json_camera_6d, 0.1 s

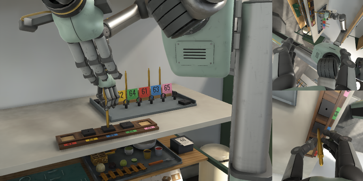R -131 63 1238, 3 96 26, 75 15 -65, 7, tips 0 -8 144, 23 22 146, 0 16 145, -23 23 146. L -72 -100 552, 18 22 96, -12 -96 24, 126, tips 0 76 145, 23 -74 147, 0 -74 147, -23 -74 147. Base. Camera 527, -3 -96 -27
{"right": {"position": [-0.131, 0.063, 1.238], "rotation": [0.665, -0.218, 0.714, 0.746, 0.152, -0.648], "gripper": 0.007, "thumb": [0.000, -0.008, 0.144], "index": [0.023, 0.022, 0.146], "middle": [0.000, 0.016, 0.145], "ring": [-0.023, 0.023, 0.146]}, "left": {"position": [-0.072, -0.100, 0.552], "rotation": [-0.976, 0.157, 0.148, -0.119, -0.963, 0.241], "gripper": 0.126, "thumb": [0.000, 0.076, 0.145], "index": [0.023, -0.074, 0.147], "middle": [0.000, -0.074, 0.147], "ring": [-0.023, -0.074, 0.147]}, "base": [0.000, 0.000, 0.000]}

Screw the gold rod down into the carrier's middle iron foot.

{"right": {"position": [-0.130, 0.063, 1.238], "rotation": [0.933, -0.123, 0.339, 0.360, 0.235, -0.903], "gripper": 0.000, "thumb": [0.000, 0.002, 0.139], "index": [0.023, 0.022, 0.147], "middle": [0.000, 0.004, 0.140], "ring": [-0.023, 0.023, 0.147]}, "left": {"position": [-0.072, -0.100, 0.552], "rotation": [-0.976, 0.158, 0.148, -0.119, -0.963, 0.241], "gripper": 0.126, "thumb": [0.000, 0.076, 0.145], "index": [0.023, -0.074, 0.147], "middle": [0.000, -0.074, 0.147], "ring": [-0.023, -0.074, 0.147]}, "base": [0.000, 0.000, 0.000]}
